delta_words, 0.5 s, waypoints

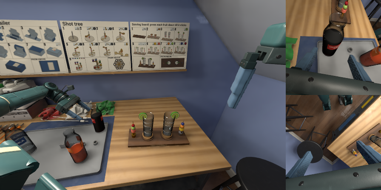R 225 104 143, 0 100 0, -90 0 44, 110. L -332 377 473, 73 67 -9, -11 -1 -99, 76. Base. Head 26 29. Camera 510, 0 48 88, 100 0 0

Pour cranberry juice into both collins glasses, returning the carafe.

R right 0 L right 14 down 20 away 9 cw 2 B500500500
